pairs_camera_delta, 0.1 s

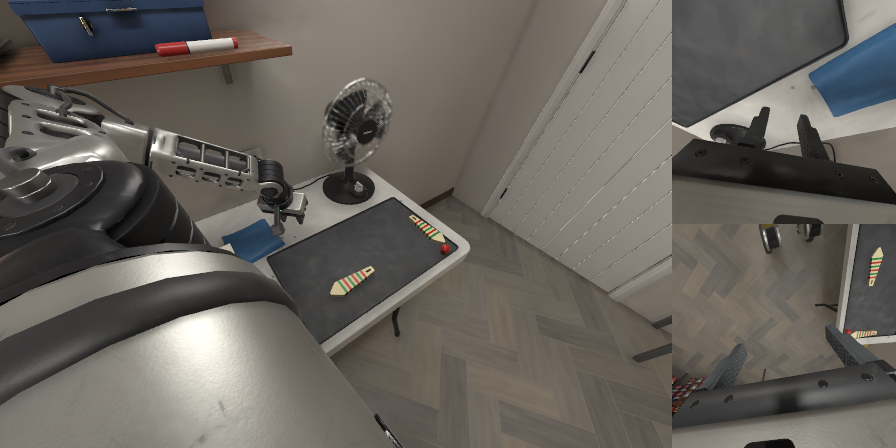R 338 54 137, 0 70 72, -66 -54 52, 110. L -125 -15 686, 7 38 92, -98 -13 12, 40. Base. Head 49 46. Camera 1337, 0 -70 -72

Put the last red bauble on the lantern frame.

R: position x=+0 y=+0 z=+0 | L: position x=+43 y=+4 z=-2 rotation rx=+0.0 ry=+3.5 rz=+2.9 | base forward=+0 left=+0 turn_left=+0.0 | head pan=-0.1 tilt=+0.0
